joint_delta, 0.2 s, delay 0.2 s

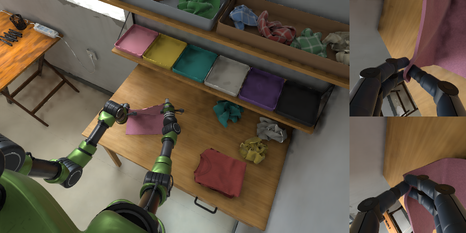R joints -18 27 46 134 -24 43, 757 64 897, 63 44 -64, -53 -36 -77, 0, tips 0 -5 145, 12 4 146, -12 5 147. L joints -1 5 95 -1 -89 30, 620 259 898, 70 32 -63, -52 -37 -77, 0, tips 0 7 146, 12 -6 147, -12 -5 148. Torso joints 698. Base. Camera 124 -305 2017, 45 22 -86, 46 -89 1

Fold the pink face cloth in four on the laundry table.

R501494507493502504501t500519490i500485492m500485493 L500497500501503498501t500483492i500515493m500515493 B500500500
